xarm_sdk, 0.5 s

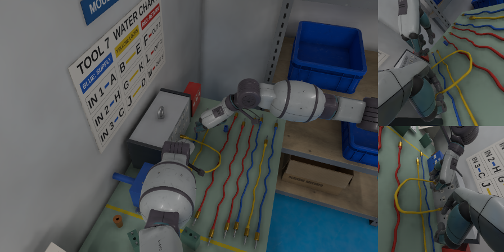R 753 -247 107, 40 -21 -89, 46 89 0, 12, tips 24 35 133, 26 81 135, 9 55 93. L 756 -71 42, 24 8 -97, -33 94 0, 0, tips 24 -43 133, 28 -67 136, 9 -54 89. Base. Camera 317 416 961, 43 -53 -73, -78 -62 0
right.set_servo_cartesian([753.4, -247.3, 106.8, 180.0, 27.0, 152.5])
right.set_gripper_position(89)
right.move_thumb(24.0, 35.0, 133.3)
right.move_index(25.8, 81.3, 135.2)
right.move_middle(8.6, 54.6, 92.6)
left.set_servo_cartesian([756.1, -71.5, 41.5, -179.9, 14.9, -160.5])
left.set_gripper_position(0)
left.move_thumb(24.3, -42.6, 133.5)
left.move_index(27.8, -67.3, 135.6)
left.move_middle(8.7, -53.8, 89.4)
base.move(0.0, 0.0, 0.0)

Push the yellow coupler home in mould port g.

right.set_servo_cartesian([753.3, -247.4, 107.1, 180.0, 27.0, 152.5])
right.set_gripper_position(91)
right.move_thumb(24.1, 35.1, 133.3)
right.move_index(25.7, 81.1, 135.3)
right.move_middle(8.6, 54.6, 92.7)
left.set_servo_cartesian([769.4, -65.9, 40.9, -179.9, 15.0, -160.6])
left.move_thumb(24.4, -50.9, 130.4)
left.move_index(28.5, -60.2, 131.7)
left.move_middle(8.7, -54.0, 81.7)
base.move(0.1, 0.0, 0.0)
